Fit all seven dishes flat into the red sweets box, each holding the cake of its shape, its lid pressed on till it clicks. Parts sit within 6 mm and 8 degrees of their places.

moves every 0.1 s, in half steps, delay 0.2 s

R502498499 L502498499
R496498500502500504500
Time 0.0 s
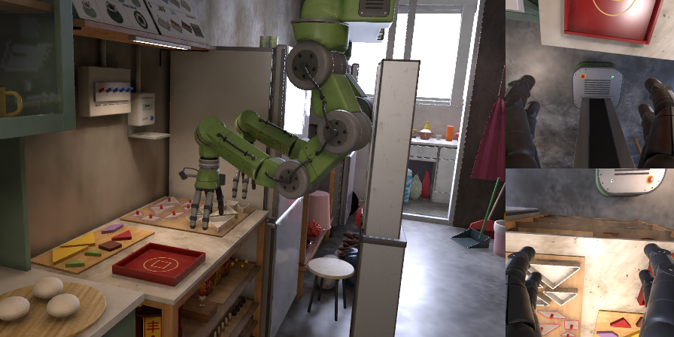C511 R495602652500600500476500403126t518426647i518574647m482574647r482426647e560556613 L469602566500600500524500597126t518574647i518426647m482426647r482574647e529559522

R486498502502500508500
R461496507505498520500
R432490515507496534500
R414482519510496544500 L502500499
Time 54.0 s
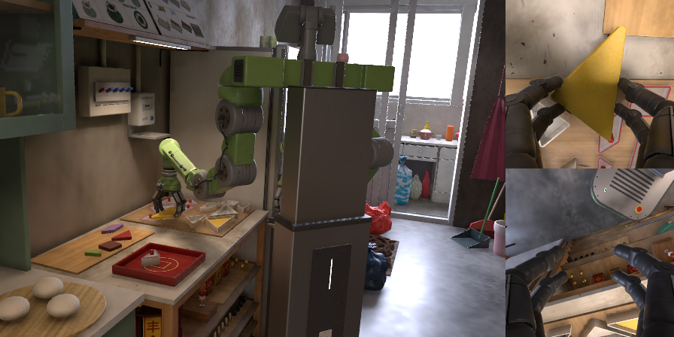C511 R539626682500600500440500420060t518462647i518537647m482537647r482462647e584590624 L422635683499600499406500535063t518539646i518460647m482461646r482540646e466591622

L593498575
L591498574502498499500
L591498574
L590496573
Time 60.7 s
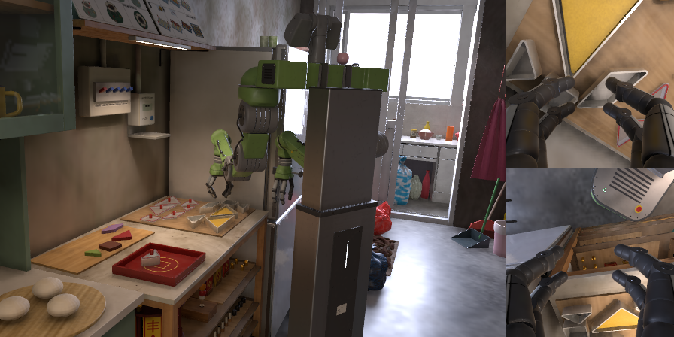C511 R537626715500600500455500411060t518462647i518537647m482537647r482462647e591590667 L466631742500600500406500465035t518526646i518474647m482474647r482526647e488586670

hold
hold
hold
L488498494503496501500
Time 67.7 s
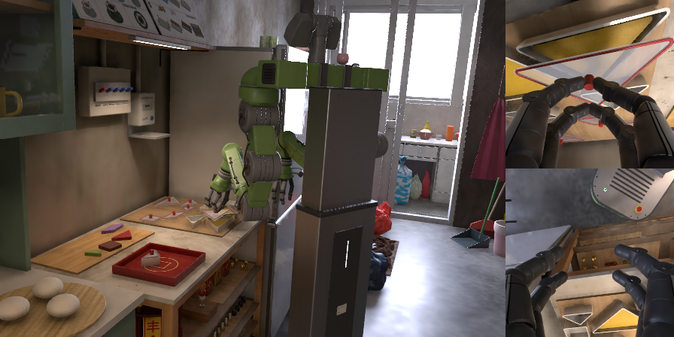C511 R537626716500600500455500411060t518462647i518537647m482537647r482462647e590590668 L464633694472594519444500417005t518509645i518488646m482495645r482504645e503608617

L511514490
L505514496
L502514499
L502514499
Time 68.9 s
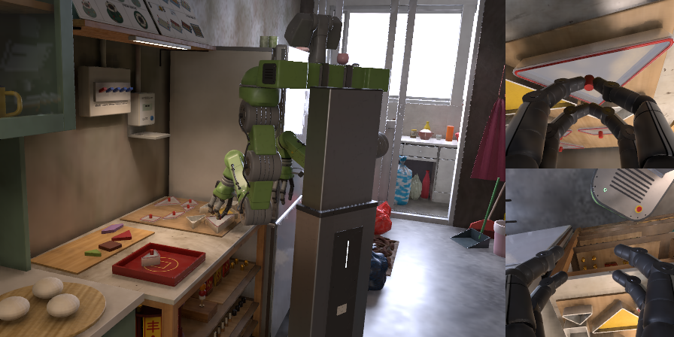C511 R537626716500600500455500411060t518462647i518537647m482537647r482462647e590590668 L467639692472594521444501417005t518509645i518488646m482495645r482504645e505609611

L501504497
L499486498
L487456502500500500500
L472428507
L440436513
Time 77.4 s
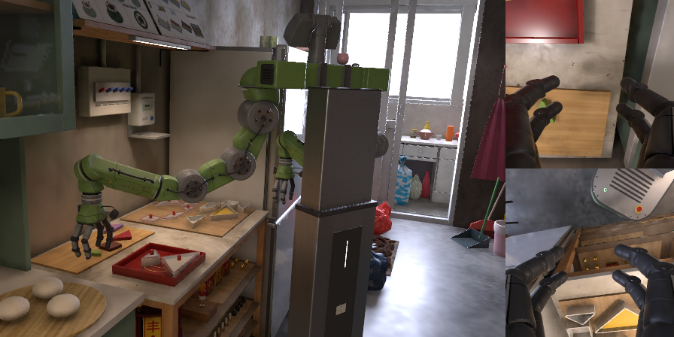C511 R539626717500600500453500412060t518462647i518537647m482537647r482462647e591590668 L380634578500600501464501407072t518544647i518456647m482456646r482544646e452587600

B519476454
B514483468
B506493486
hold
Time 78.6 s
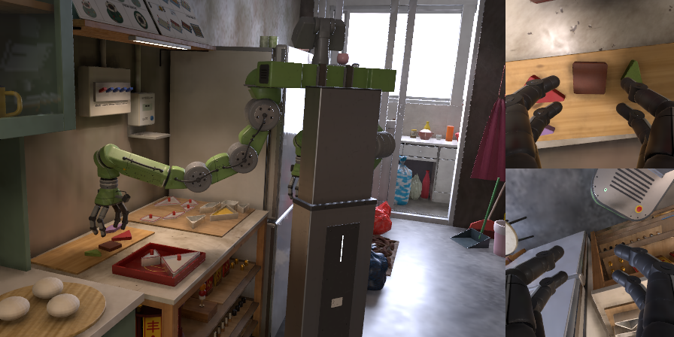C511 R557626734500600500440500420060t518462647i518537647m482537647r482462647e602590677 L379634620500600500451500413072t518544647i518456647m482456646r482544646e454587631

L504510498
L504522500
L504542500
L504556498
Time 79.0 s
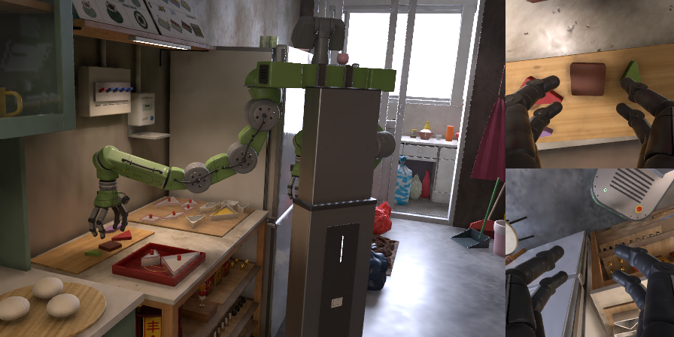C511 R557626733500600500440500420060t518462647i518537647m482537647r482462647e602590677 L379636619500600500451500413072t518544647i518456647m482456646r482544646e454587631

L504550498
L501532497
L502514499
hold
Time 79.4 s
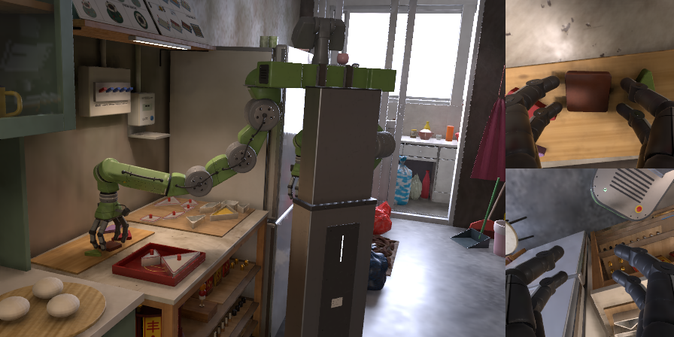C511 R557626733500600500440500420060t518462647i518537647m482537647r482462647e602590677 L379646619501600500451500413072t518544647i518456647m482456646r482544646e455590631

hold
hold
hold
hold
Lt500495500i500506500m500506500r500494500
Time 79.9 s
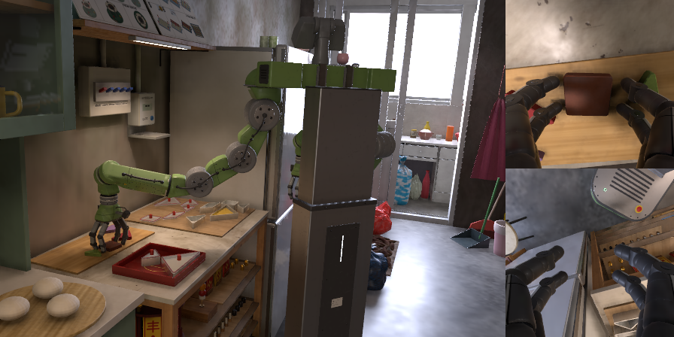C511 R557626733500600500440500420060t518462647i518537647m482537647r482462647e602590677 L379648619500600500451500413072t518544647i518456647m482456646r482544646e455591631

Lt500489500i500511500m500511500r500489500
Lt500488500i500512500m500512500r500488500
Lt500499500i500502500m500502500r500498500
Lt500496499i500507499m500507499r500493499
Lt500491498i500514498m500514498r500487498
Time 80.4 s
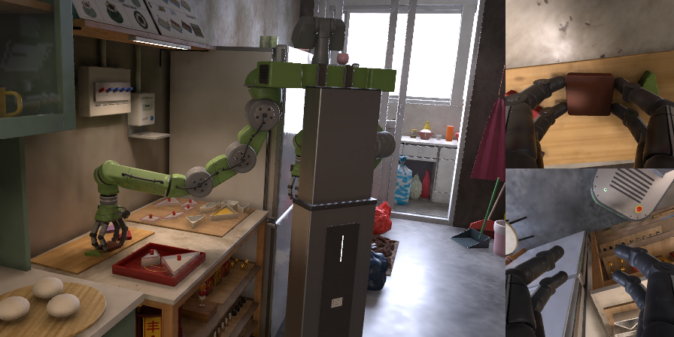C511 R557626733500600500440500420060t518462647i518537647m482537647r482462647e602590677 L379648619500600500451500413056t518536647i518464647m482464647r482536647e455591631

Lt500488497i500518496m500518496r500482496
hold
L502492499m500516497
L502482499
L507466506
L514450516
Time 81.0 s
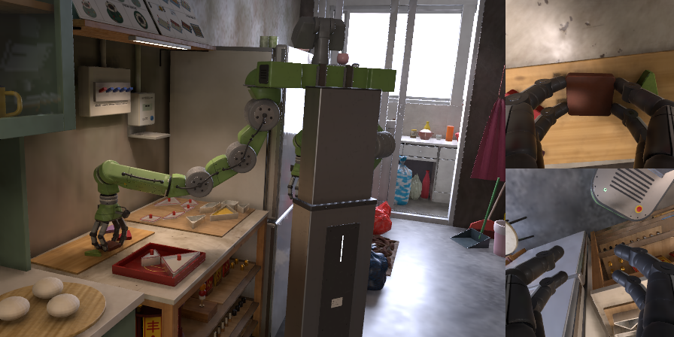C511 R557626733500600500440500420060t518462647i518537647m482537647r482462647e602590677 L379647619500600500451500413052t518535646i518466646m482466646r482535646e455591631

L527448538500498500500
L547462571
L562478593502498499500
L568490601502496499500
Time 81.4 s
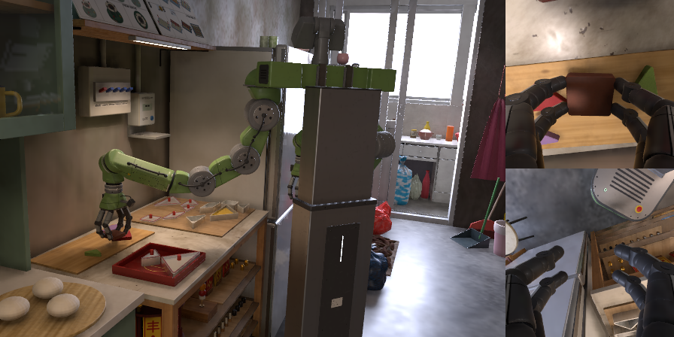C511 R557626733500600500440500420060t518462647i518537647m482537647r482462647e602590677 L383637625499600500452500413052t518535646i518466646m482466646r482534646e457591633

L569496604501496497500
L570500606501496497500
L569500604501496497500e554508530
L569500604501496497500
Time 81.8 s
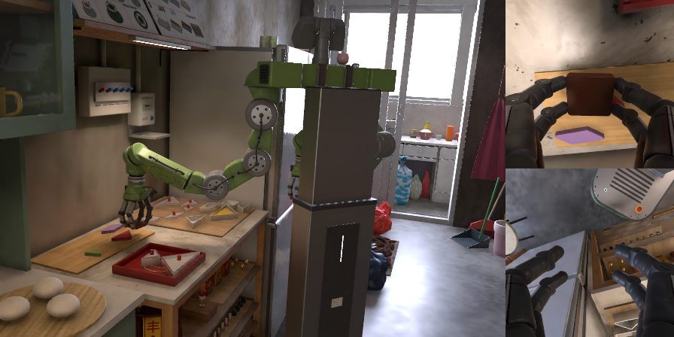C511 R557626733500600500440500420060t518462647i518537647m482537647r482462647e602590677 L398635647499600500454499411052t518535646i518466646m482466646r482534646e470596641

L570500606502496499500
L572502605502496499500
L571500604501496497500
L571500604501496497500
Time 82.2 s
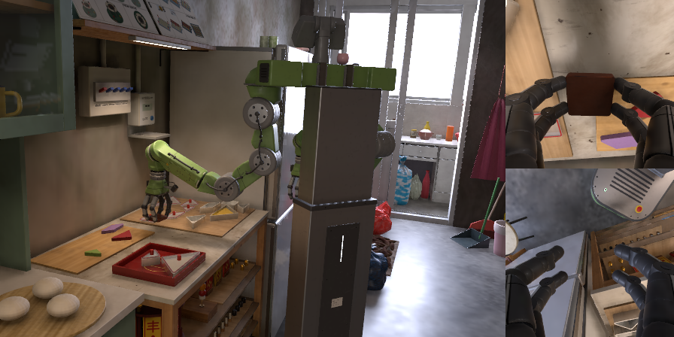C511 R557626733500600500440500420060t518462647i518537647m482537647r482462647e602590677 L413636670499600500457499410052t518534646i518466646m482466646r482534646e481598647

L571498604502496499500
L574500604
L575500602502496499500
L577498601
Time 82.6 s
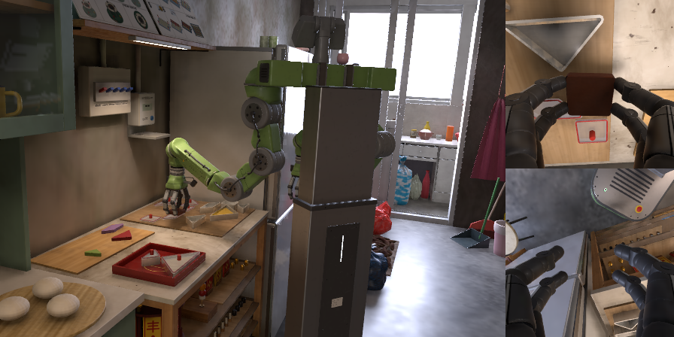C511 R557626733500600500440500420060t518462647i518537647m482537647r482462647e602590677 L428635692499600499459499409052t518534646i518466646m482466646r482534646e488600652

L578498600502496499500
L577498598502496499500
L577498598504496498500
L578498600
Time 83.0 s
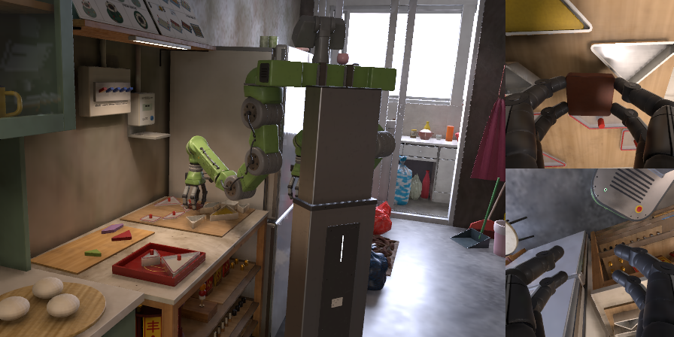C511 R557626733500600500440500420060t518462647i518537647m482537647r482462647e602590677 L444636714499600499462499408052t518534646i518466646m482466646r482534646e491601658

L580498599501496497500
L579498597
L577498596502496499500
L572498592
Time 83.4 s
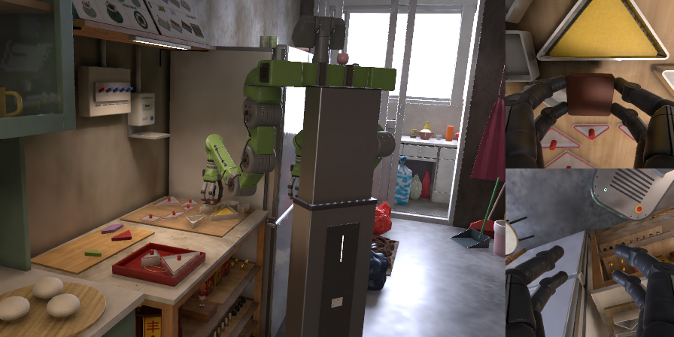C511 R557626733500600500440500420060t518462647i518537647m482537647r482462647e602590677 L461636736500600499465499406052t518534646i518466646m482466646r482534646e492601669

L560496576502498499500
L540496547
L521498521504498498500
L508498507
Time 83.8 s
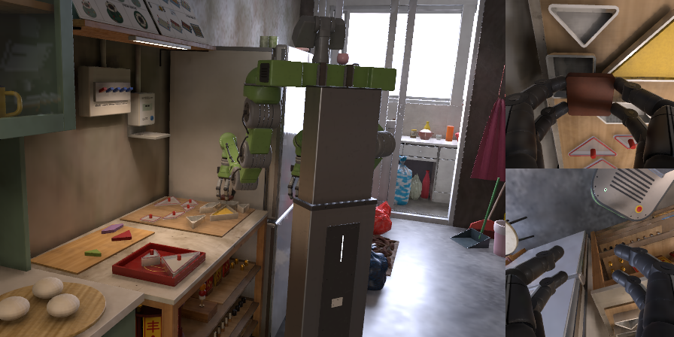C511 R557626734500600500440500420060t518462647i518537647m482537647r482462647e602590676 L475636754500600499466499406052t518534646i518466646m482466646r482534646e495598683

L502496499503500501500
L501498497
hold
L500500500
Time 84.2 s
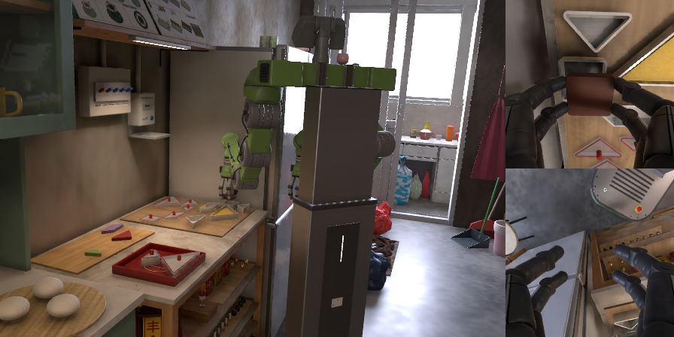C511 R557626733500600500440500420060t518462647i518537647m482537647r482462647e602590676 L476635755500600500467500406052t518534646i518466646m482466646r482534646e495598685

L503504501
L507508501
L511514504
L510516506
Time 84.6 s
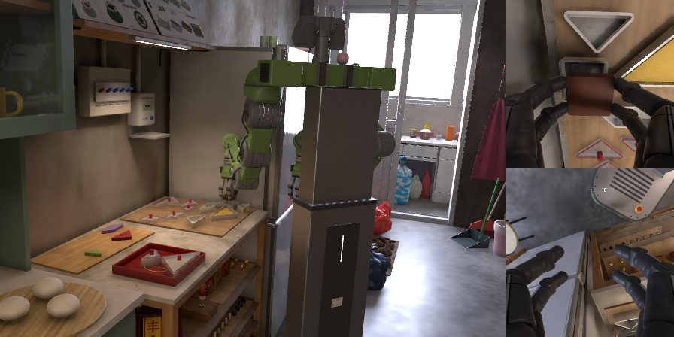C511 R557626733500600500440500420060t518462647i518537647m482537647r482462647e602590676 L477636756500600500467500406052t518534646i518466646m482466646r482534646e496598685

L508518503
L504514500
L502510499
hold
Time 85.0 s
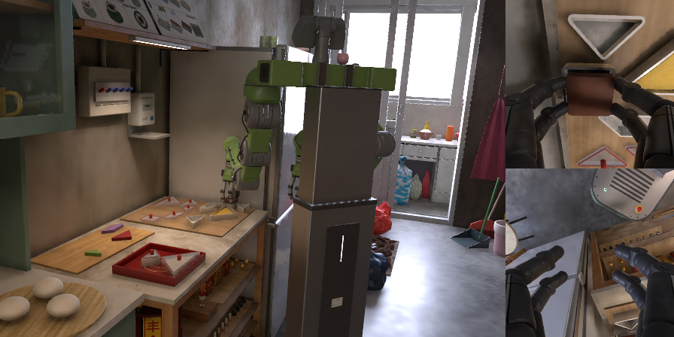C511 R557626733500600500440500420060t518462647i518537647m482537647r482462647e602590676 L479640757500600500467500406052t518534646i518466646m482466646r482534646e496598685

hold
hold
L501500497
hold
L501502497
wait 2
Lt500495500i500508499m500508499r500491499
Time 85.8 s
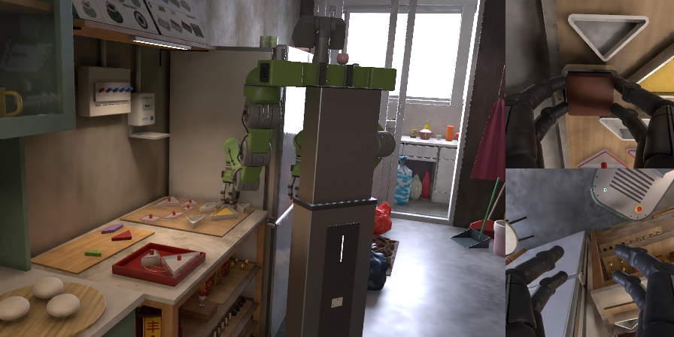C511 R557626733500600500440500420060t518462647i518537647m482537647r482462647e602590676 L479641757500600501467500406052t518535646i518466646m482466646r482534646e497599684

L498500496t500501500i500501500m500501500r500499500
Li500499500m500499500r500501500
Lt500501500i500498500m500498500r500501500
Lt500501500i500498500m500498500r500502500
L502500499t500502500i500497500m500497500r500502500
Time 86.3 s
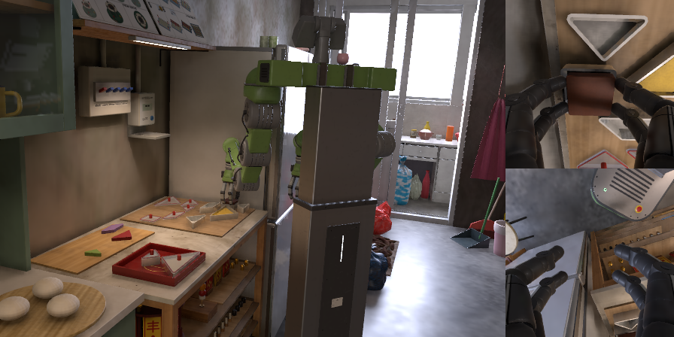C511 R557626733500600500440500420060t518462647i518537647m482537647r482462647e602590676 L479641757500600501467500406056t518537646i518465646m482465646r482536647e496599684

Lt500505500i500494500m500494500r500505500
L497496499t500495500i500504500m500504500r500495500
L485490501t500488500i500512500m500512500r500488500
L464480504502500504500i500512500m500512500r500488500
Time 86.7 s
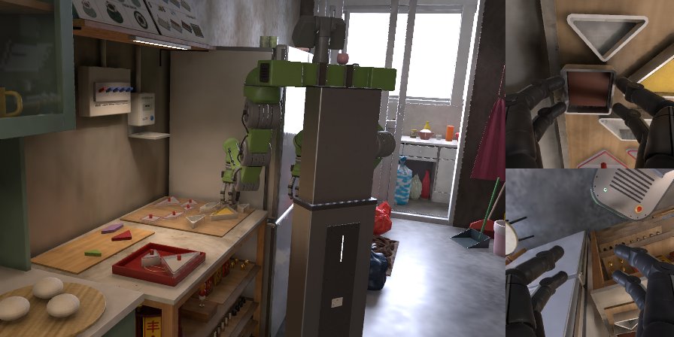C511 R557626733500600500440500420060t518462647i518537647m482537647r482462647e602590676 L479642757500600500467500406062t518540647i518461646m482461646r482539647e497599684

L433468507502500510500t500498500i500503500m500504500r500496500
L407464509504500514500t500493498i500510498m500510498r500490498
L394470510504500514500t500498500i500502500m500503500r500497500
L391480512505500515500t500496499i500505499m500505499r500494499
